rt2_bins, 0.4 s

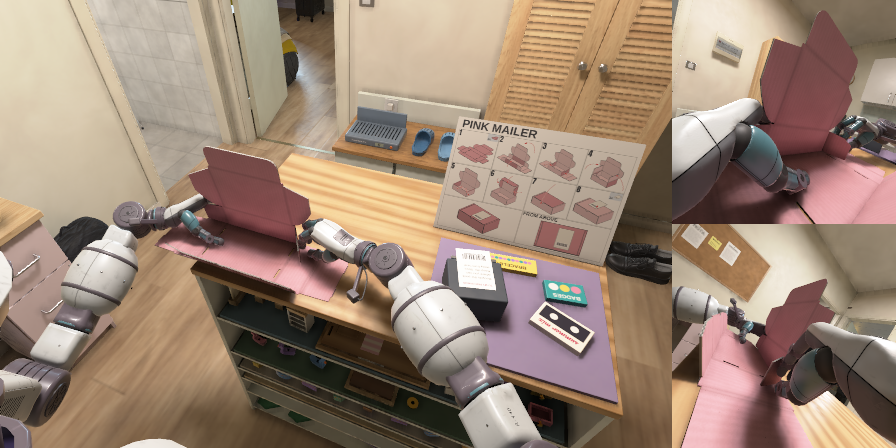R 729 -4 928, 23 64 -74, 25 69 68, 9, tips 22 43 153, 30 72 155, 6 73 154. L 730 246 916, 3 -89 -46, -87 20 -45, 78, tips 38 -13 154, 29 -113 155, 6 -112 154. Base. Camera 126 -342 1649, 67 29 -68, 38 -93 -3

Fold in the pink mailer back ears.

0 123 164 129 132 127 136 235 128 128 128 128 128 128 128 128 128 128 128 128 128 128 128 68 128 128 128 128 128 128 128 128 128 128 128 128
